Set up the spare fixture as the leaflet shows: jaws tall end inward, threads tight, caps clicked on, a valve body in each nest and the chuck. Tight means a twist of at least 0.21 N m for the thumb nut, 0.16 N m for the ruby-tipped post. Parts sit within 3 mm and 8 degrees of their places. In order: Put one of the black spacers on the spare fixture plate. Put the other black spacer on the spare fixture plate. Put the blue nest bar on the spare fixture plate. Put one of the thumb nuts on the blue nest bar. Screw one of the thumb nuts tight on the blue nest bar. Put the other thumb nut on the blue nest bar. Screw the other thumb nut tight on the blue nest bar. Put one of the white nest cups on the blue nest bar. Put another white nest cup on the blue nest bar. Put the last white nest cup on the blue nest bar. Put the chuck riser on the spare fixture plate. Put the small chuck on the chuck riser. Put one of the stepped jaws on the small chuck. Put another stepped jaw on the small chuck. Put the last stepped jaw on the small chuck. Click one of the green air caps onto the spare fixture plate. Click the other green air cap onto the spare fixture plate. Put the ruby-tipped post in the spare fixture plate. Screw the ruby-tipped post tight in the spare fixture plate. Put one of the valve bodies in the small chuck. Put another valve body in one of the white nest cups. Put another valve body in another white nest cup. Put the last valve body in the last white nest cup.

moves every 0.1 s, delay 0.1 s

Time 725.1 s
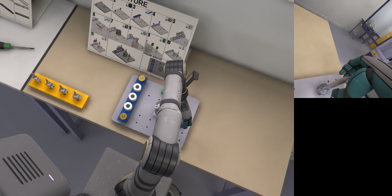C568 R536755336500600500528500404032t511518604i518564604m503561606e511683288

R501499500500498500500i500498501
R501499500500491500500t501500500
R501499500500481500500
R500499500500466500500
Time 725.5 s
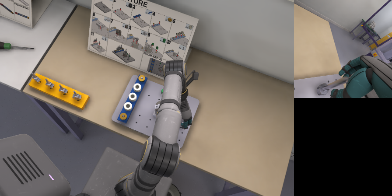C568 R536755336500600500530500405032t512517604i518562605m503562606e510683287

R500500500500454500500
R500499500500446500500
R500499500500442500500
R501499500499442500500
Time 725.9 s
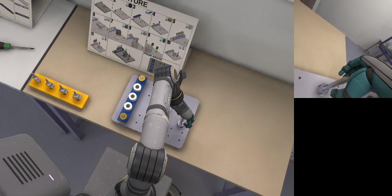C568 R536755336500600501568501427032t512517604i518562605m503562606e500680282

R501500500499441499500
R501500500500441499500
R500499500500441500500
R500499500501441500500
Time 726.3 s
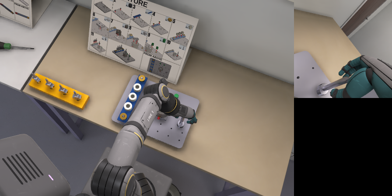C568 R536755336500600500599500484032t512517604i518562605m503562606e480680271

R501499500501442500500
R501499500501441500500
R501499500500442500500
R502499500500441499500
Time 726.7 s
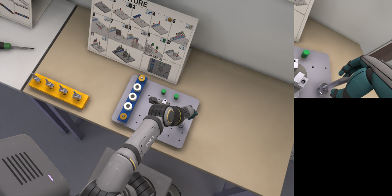C568 R535755336499600500584501554032t512517604i518562605m503562606e477682255

R502500500500442499500
R502501500500441499500
R502501500500441500500
R502501500500441500500e561508490
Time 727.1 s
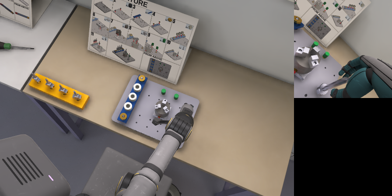C568 R535755336500600500541500591032t512517604i518562605m503562606e489683248

R502501500500441500500
R501501500500441500500
R501501500500441500500
R501500501500441500500e553512523
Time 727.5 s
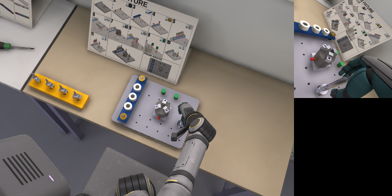C568 R535755336500600500469500595032t512517604i518562605m503562606e512686248

R501500501500441500500
R501501501500441500500
R501501500500441500500
R500501500500442500500
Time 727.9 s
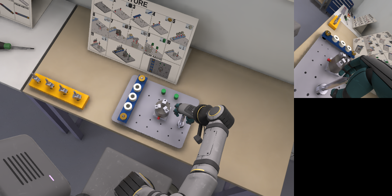C568 R536755336500600500422500562032t512517604i518562605m503562606e525690254

R500501501499445500500
R500501501499455500500
R500500501499468499500
R500500500500482499500
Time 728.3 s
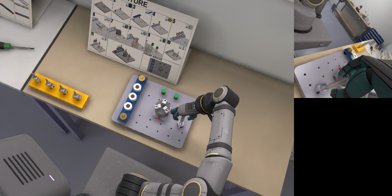C568 R536755336500600500400500505032t512517604i518562605m503562606e538697264

hold
hold
hold
R501499500i500499500m501498500
